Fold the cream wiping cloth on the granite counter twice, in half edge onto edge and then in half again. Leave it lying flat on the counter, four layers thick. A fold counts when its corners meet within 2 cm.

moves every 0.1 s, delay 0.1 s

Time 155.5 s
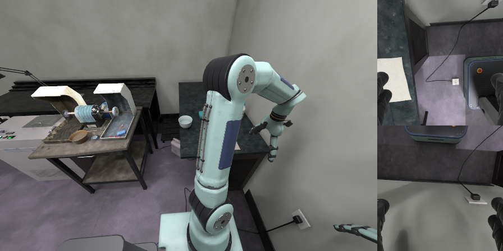C542 R648649250500600500494500600152t500408677i515590678m485590678e595549186 L601630359500600500506500400152t500592677i515409678m485409678e526528324

hold
R500497500 L500497500
R500490500e500491500 L500490500e500491500
R500482500e500482500 L500482500e500482500
R500476500e500477500 L500476500e500477500
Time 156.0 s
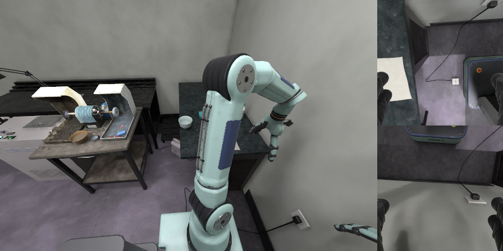C542 R648648250500600500494500600152t500408677i515590678m485590678e595548186 L601629359500600500506500400152t500592677i515409678m485409678e526528324

R500474500e499477500 L500474500e499478499
R500476500e499478500 L500476500e499479499
R500479500e500479500 L499479499e500479500
R500485499e502480500 L500484499e502479501
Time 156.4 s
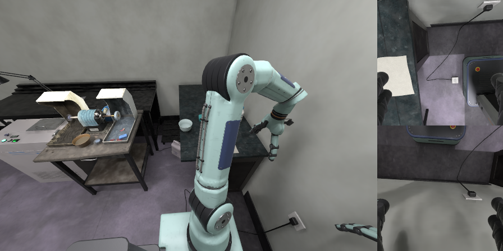C542 R648647250500600500494500600152t500408677i515590678m485590678e594549186 L601629359500600500506500400152t500592677i515409678m485409678e525530324

R500492500e502487500 Le502486501
L500499500
hold
hold
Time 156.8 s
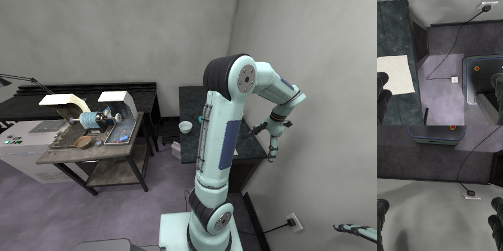C542 R648649250500600500494500600152t500408677i515590678m485590678e595549186 L601630359500600500506500400152t500592677i515409678m485409678e526529324

hold
L497500511t500499500i500502500m500502500
L494502523t500495500i500505500m500505500
R500500500 L491505536t500492500i500508500m500508500
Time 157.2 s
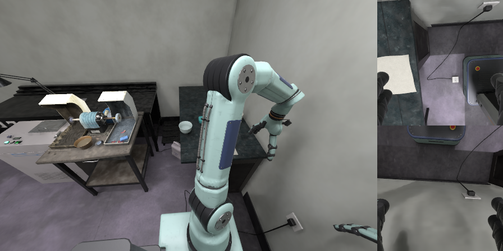C542 R648649250500600500494500600152t500408677i515590678m485590678e595549186 L599631366500600500506500400152t500589677i515413678m485413678e527529325

L489509544t500490500i500509500m500509500
L488515548t500489500i500510500m500510500
L488519547t500491500i500510500m500510500
L488523545t500493500i500511500m500511500
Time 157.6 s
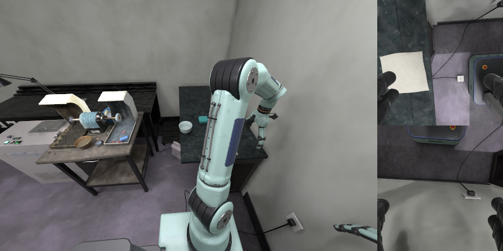C542 R648649250500600500494500600152t500408677i515590678m485590678e595549186 L595636383500600499506499400130t500577677i515424678m485424678e533532331

L489526544t500495500i500504500m500504500
L489529542t500494500i500504500m500504500
L489531540t500502500i500502500m500502500
L490533538t500493502i500511501m500511501
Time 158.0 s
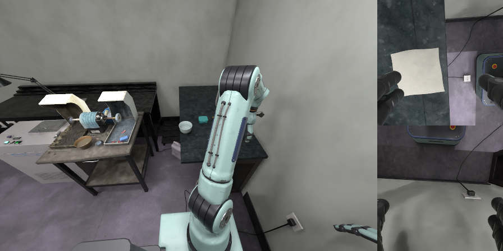C542 R648649250500600500494500600152t500408677i515590678m485590678e595549186 L591649402499600499506499400118t500571677i515431678m485431678e541540341

L491535536t500502500i500501500m500501500
L491537535t500497499
L491536533t500493500i500504500m500504500
L493530527t500499499i500498499m500498499
